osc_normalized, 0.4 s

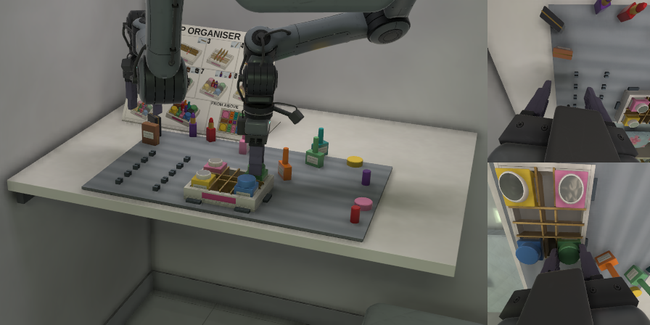R 232 37 71, 0 0 -100, 97 -26 0, 40. L 477 284 133, 0 0 -100, -61 -79 0, 66. Base. Camera -1319 312 767, 90 -14 -40, -14 -99 3

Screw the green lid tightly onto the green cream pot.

[0.003, 0.000, 0.000, 0.000, 0.000, 0.000, -0.19, 0.000, 0.000, 0.000, 0.000, 0.000, 0.000, -0.41, 0.000, 0.000, 0.000]
